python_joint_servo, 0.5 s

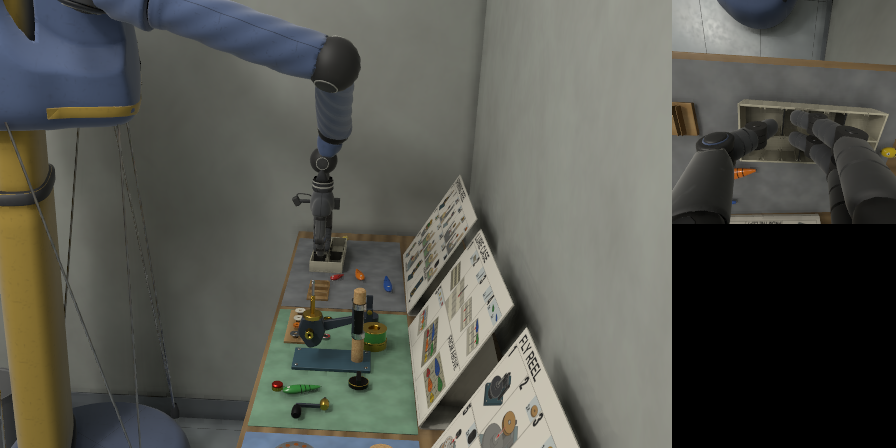R joints 75 22 -115 94 -57 -16 88, 663 -35 52, 1 5 -100, 30 95 5, 14, tips 0 -19 176, 15 17 178, -15 18 177. Torso joints 919. Camera 170 -2038 811, 24 92 -32, 97 -25 3
arm.servo_j([1.302, 0.381, -2.011, 1.636, -0.996, -0.279, 1.531])
arm.gripper.move(0.014)
arm.move_thumb(0.000, -0.019, 0.176)
arm.move_index(0.015, 0.017, 0.178)
arm.move_middle(-0.015, 0.018, 0.177)
torso.move(0.919)

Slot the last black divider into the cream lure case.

arm.servo_j([1.312, 0.379, -2.020, 1.639, -0.994, -0.271, 1.538])
arm.gripper.move(0.018)
arm.move_thumb(0.000, -0.020, 0.176)
arm.move_middle(-0.015, 0.023, 0.179)
torso.move(0.921)
